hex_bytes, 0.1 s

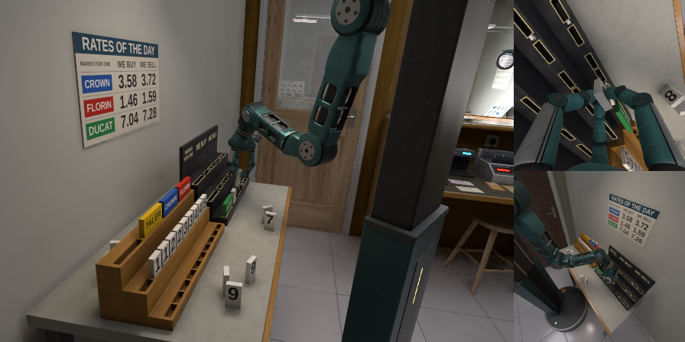R -42 381 1128, -9 100 1, 36 4 -93, 11, tips 0 -12 150, 16 9 152, -9 5 149. Base. Camera 503, 2 31 95, 100 -7 0

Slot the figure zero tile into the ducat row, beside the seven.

8068008617F780A7FEFFA800800800800800800800800800800800800
